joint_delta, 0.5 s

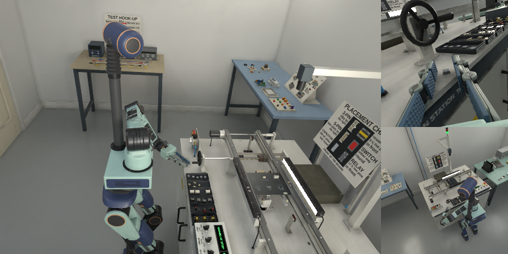R joints -100 92 -25 81 -30 81 -25, 306 259 -13, 70 -71 -4, -71 -70 0, 31. Torso joints 377. Base. Camera 118 -1007 1066, 13 84 -53, 99 -10 9

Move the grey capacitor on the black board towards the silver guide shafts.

R499507502497499497504492 B500500500
